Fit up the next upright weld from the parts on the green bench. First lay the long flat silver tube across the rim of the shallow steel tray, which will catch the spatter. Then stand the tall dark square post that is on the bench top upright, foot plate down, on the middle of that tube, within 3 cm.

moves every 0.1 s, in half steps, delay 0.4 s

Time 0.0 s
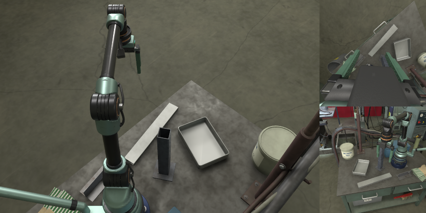C553 R467688426500600500600500500080

hold
R502508500
R506520498
R515540493500504500500
R523562490500508500500
R527580488500512500500
R529590488500520500500
R531594487500524500500
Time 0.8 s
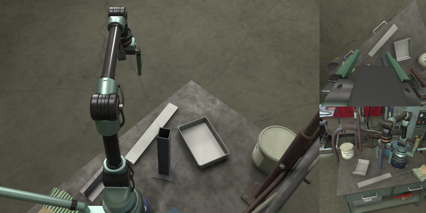C553 R468691426500600500600500500080

R529594488500526500500
R529594488502528500500
R529594488502528500500
R529594488500528500500
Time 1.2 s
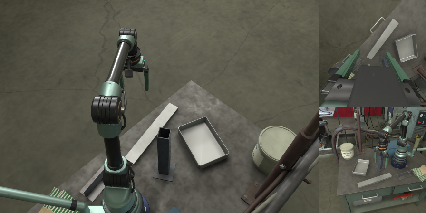C553 R474709423500600500599500487080

R529596488500528500500
R525596488500528500500
R523596488500526500500
R519592492500520500500
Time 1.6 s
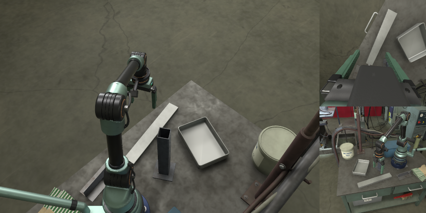C553 R479728421500600500595500470080

R514588495500514500500
R508570497502508500500
R504546498
R502524498
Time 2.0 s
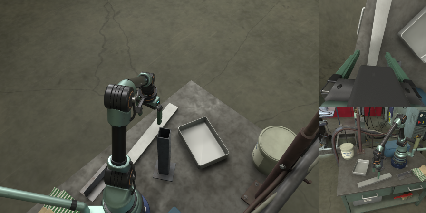C553 R486751418500600499586500449080

R500510500500500500500
hold
hold
R500500500
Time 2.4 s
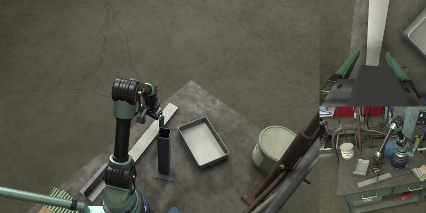C553 R487765417500600500583500444080

R502508498
R504516498
R504524498
R502528498
R500524500
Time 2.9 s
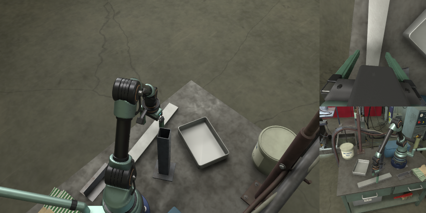C553 R487766417500600500583500444080

R500518500
R500510500
hold
hold
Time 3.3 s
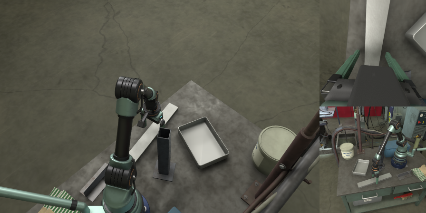C553 R488771416500600500583500444080

R500500500500500500460
R500500500500500500460
R500500500500500500460
R500500500500500500460
R500500500500500500460
R500500500500500500490
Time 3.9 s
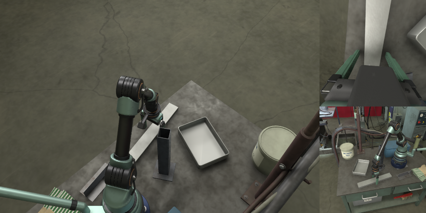C553 R488773417500600500583500444080

R500498500500500500490
R500488500500500500490
R502476500
R506450501500502500500
R514432501500506500500
R538428503500514500500
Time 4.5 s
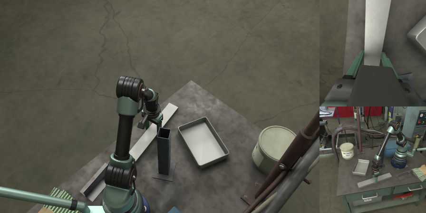C553 R488773417500600500583500444050

R563440505500522500500
R581460503502528500500
R592476500502532500500
R600484496500534500500
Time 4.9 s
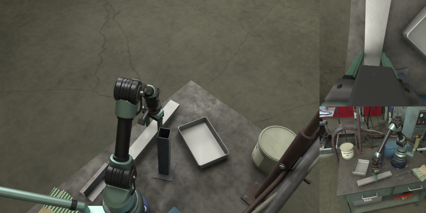C553 R489764416500600500582500443050

R600488492500534500500
R599490486502534500500
R597494484502532500500
R591498480502524500500
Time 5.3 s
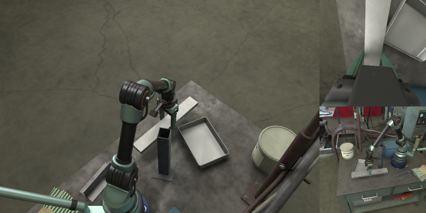C553 R506756417500600500569500427050

R581500481502516500500
R557504485500510500500
R534508493
R514504497
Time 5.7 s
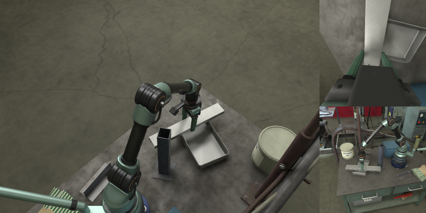C553 R527755414500600500548500412050

hold
hold
hold
R502504502
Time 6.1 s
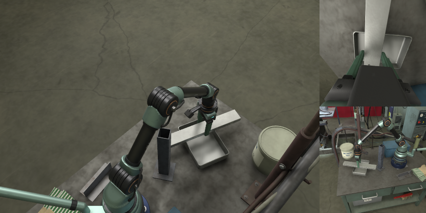C553 R540757411500600499540500409050

R502512504
R502516504
R502514502
R500512500
R500506500
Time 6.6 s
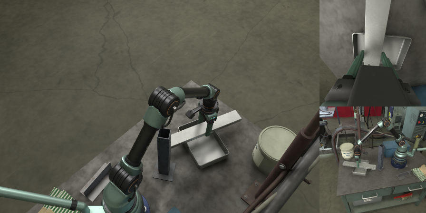C553 R541758411500600500541500409050

R500500500
hold
R500496500
hold
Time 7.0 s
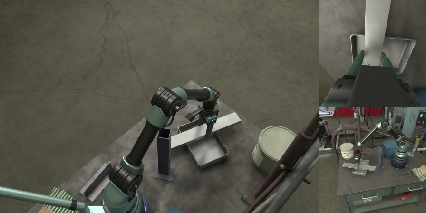C553 R541762411500600500541500409050

R500502500500500500530
hold
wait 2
R498500500
R498488500
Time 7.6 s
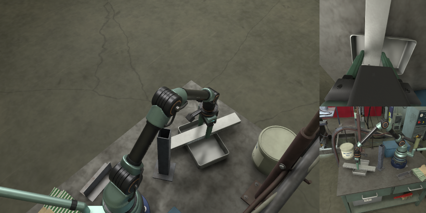C553 R541763411500600500541500409050

R500472498
R498446496500498500500
R494422495500496500500
R487410489500490500500
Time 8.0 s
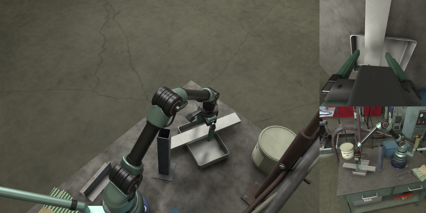C553 R541763411500600500541500409080

R480406482500482500500
R474406476498474500500
R470408472498468500500
R467410469498464500500
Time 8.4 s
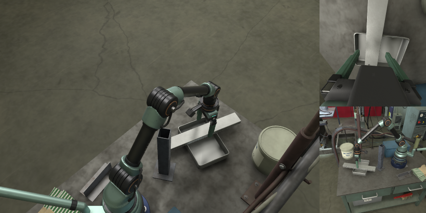C553 R540752411500600500542500409080

R465412467498464500500
R463414467498464500500
R461416465498462500500
R456418460498462500500
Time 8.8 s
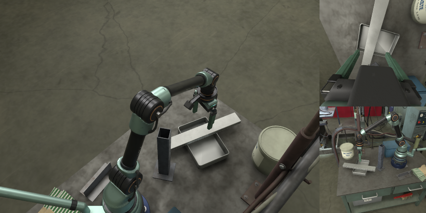C553 R535731406500600501558500418080

R452422456498464500500
R448430452498464500500
R443438447498464502500
R437454441498466502500
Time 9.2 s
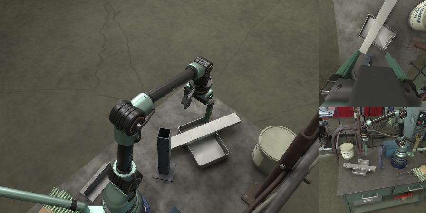C553 R527712398501600501578500438080

R433472437498470500500
R433496437498478500500
R441514445498488502500
R461524465498494502500
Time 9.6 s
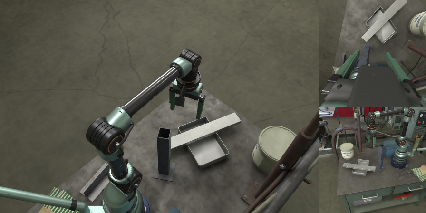C553 R516696388500600501592500461080

R481526484
R494516495
R500506498
R500502500500500500500
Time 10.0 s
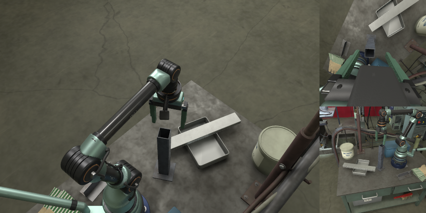C553 R503694376501600501597500477080

R500500500
R500500500
R502510500
R502524502
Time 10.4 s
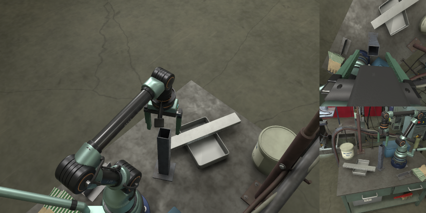C553 R499698373500600500598500479080

R502546504
R502562504
R502558502
R502546500
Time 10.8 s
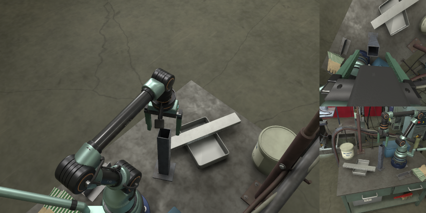C553 R500699373500600500598500479080

R500534500
R500524500
hold
R500502500
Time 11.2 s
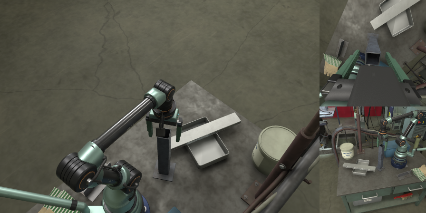C553 R500711373500600500598500479080

hold
hold
R500500500500500500460
R500500500500500500460
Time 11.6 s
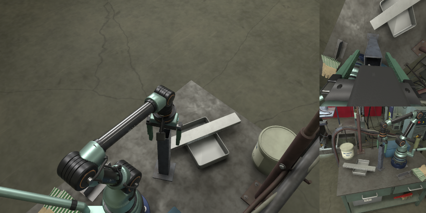C553 R500715373500600500598500479080

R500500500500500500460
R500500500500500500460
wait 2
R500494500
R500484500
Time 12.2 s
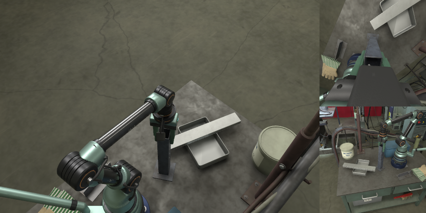C553 R500715373500600500598500479040

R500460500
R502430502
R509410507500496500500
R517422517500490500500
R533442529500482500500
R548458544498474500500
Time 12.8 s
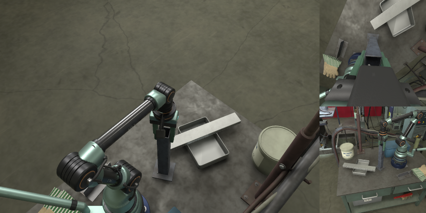C553 R500710373500600500598500479042

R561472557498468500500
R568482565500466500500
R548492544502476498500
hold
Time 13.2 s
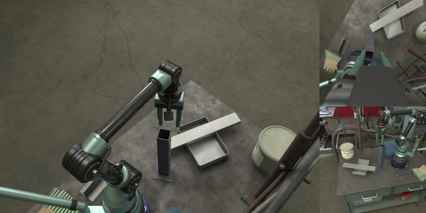C553 R506694378500600500599500489034

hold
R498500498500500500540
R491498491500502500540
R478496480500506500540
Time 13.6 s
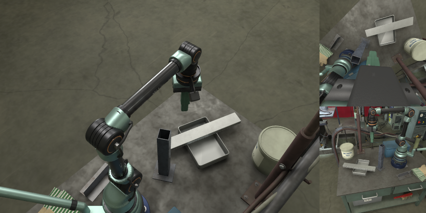C553 R517691389500600500600500508000

R461502463500518500540
R450510450500528500537
R445522446500534500500
R448532450500534500500
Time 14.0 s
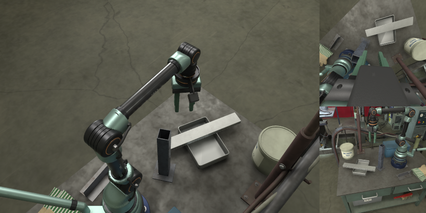C553 R515691387500600500600500507043

R461532463498524500500
R476524476498510502500
R489512489
hold
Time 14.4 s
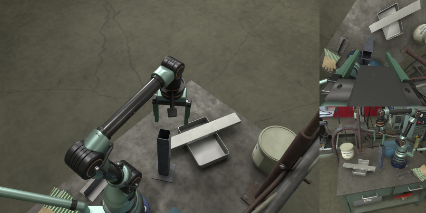C553 R504694377501600501599500486080

hold
R500510500
R500524498
R502546498
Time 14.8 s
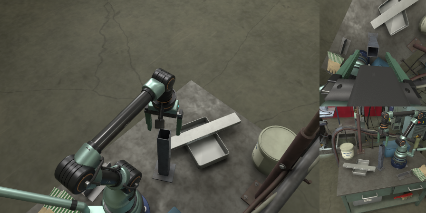C553 R500698372500600500598500479080

R502560500
R502556500
R500544500
R500532500
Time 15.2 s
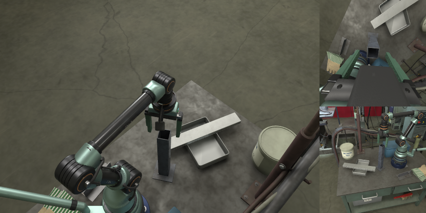C553 R500702372500600500598500479080

R500522502
hold
R500502500
hold
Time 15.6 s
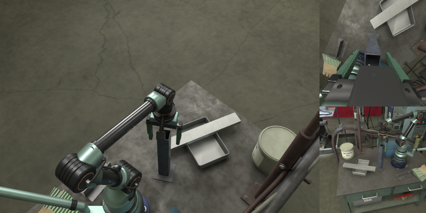C553 R500713372500600500598500479080

hold
R500500500500502500460
R500500500500502500460
R500500500500500500460
R500500500500498500460
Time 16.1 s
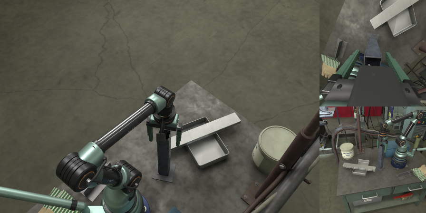C553 R500715372500600500598500479080

R500500500500500500460
hold
R500494500
R500482500
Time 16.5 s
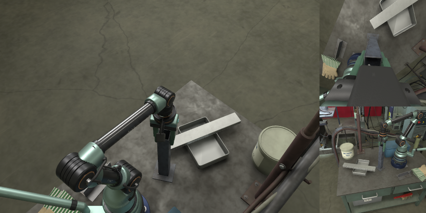C553 R500715372500600500598500478040

R500460500
R502430502
R509416507502496498500
R520410518502490498500
R535422533502482498500
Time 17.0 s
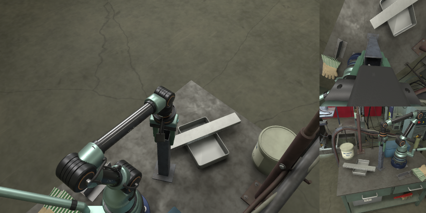C553 R500715372500600500598500478040

R550444550502474498500
R563464561504468498500
R570474566504464498500
R572482570502464498500
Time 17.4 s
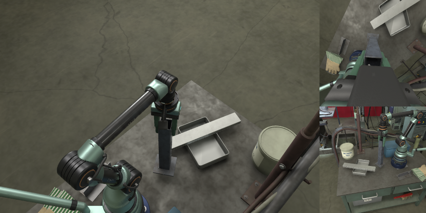C553 R502699374499600499598501482040

R572488572502464498500
R572494570502464498500
R572498568502466498500
R565502563502472498500
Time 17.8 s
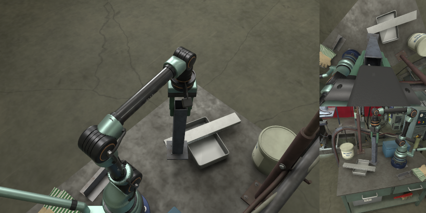C553 R515691386499600499600501505040

R557506555502480498500
R544506542502490498500
R529504530502496498500
R515500517
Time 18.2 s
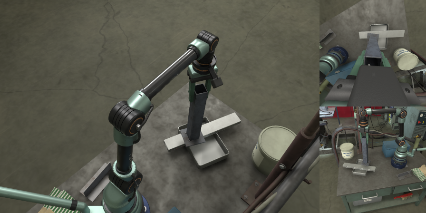C553 R528691399499600499596501528040

R506496505
hold
hold
hold
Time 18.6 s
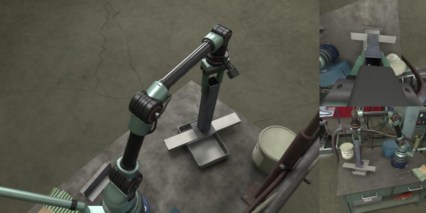C553 R540695411500600500592500540040

R498500500
R496508500
R496514502
R498514502
R498510500
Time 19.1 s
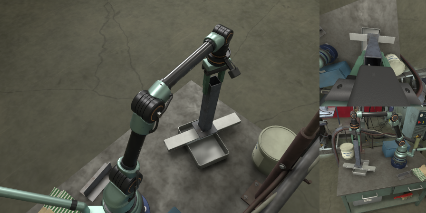C553 R541695411500600500592500540040

R498504498
R500498500
hold
hold
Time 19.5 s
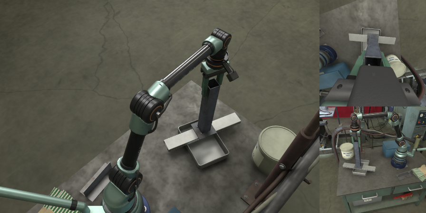C553 R540699412500600500592499540040

hold
R500506500500500500540
hold
hold
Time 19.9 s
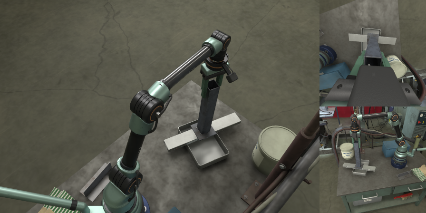C553 R540700412500600500592500540040

hold
hold
hold
R500492500
R500480500
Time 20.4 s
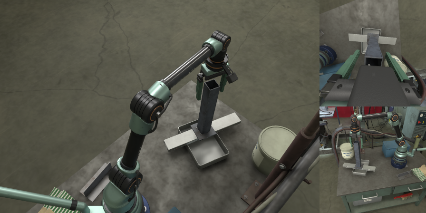C553 R540701412500600500592500540080

R500458500
R500430498
R496416494
R489420487
R476434474
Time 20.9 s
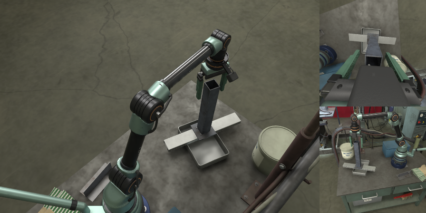C553 R540699412500600500592500540080

R460454455
R456472452
R467486463
R480494478
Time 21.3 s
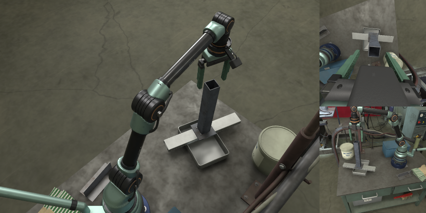C553 R539682410500600500592500540080

hold
hold
hold
hold
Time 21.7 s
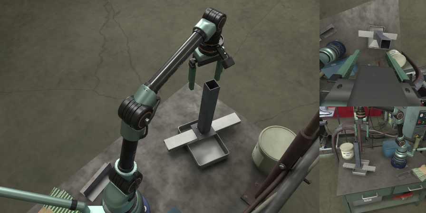C553 R531675401500600501592499540080

hold
hold
hold
hold
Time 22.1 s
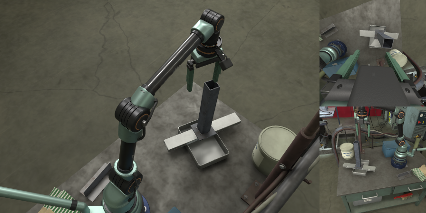C553 R530675400500600500592500540080

hold
hold
hold
hold
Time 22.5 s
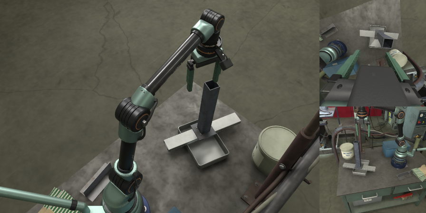C553 R530675400500600500592500540080

hold
hold
hold
hold
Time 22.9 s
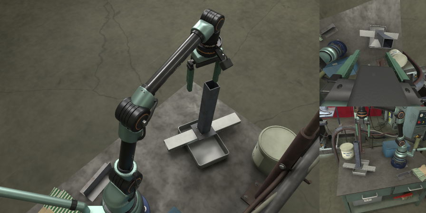C553 R530675400500600500592500540080

done
